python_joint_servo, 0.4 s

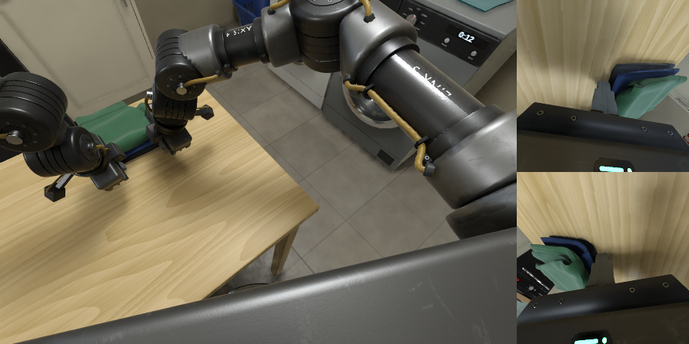R joints 94 -7 -109 80 -49 -8 58, 560 135 21, 27 36 -89, -81 -41 -41, 0. L joints 103 32 -123 126 -64 -32 114, 509 241 23, 45 2 -89, 81 41 42, 0. Torso joints 630. Base. Head -12 58. Camera 118 -14 531, 52 -11 -85, -21 -98 0
right.servo_j([1.634, -0.121, -1.906, 1.391, -0.861, -0.147, 1.007])
right.gripper.move(0.000)
left.servo_j([1.801, 0.565, -2.142, 2.200, -1.112, -0.561, 1.993])
left.gripper.move(0.000)
torso.move(0.630)
base.move(0.000, 0.000, 0.000)
head.move(-0.210, 1.013)

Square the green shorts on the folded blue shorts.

right.servo_j([1.670, -0.093, -1.891, 1.490, -0.908, -0.127, 1.081])
right.gripper.move(0.022)
left.servo_j([1.833, 0.551, -2.129, 2.280, -1.144, -0.512, 2.091])
left.gripper.move(0.022)
torso.move(0.629)
